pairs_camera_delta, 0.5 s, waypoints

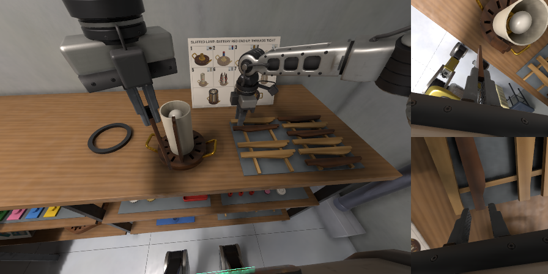R 132 -69 544, 0 67 74, 6 74 -67, 31. L -99 -37 249, 0 67 75, 87 -36 32, 7. Base. Head -5 48. Camera 427, 0 -67 -74

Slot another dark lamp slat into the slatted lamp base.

R: position x=+0 y=+0 z=-1 | L: position x=-38 y=-6 z=+10 rotation rx=+0.1 ry=+21.9 rz=+24.4 grip=-7 | base forward=+0 left=+0 turn_left=+0.0
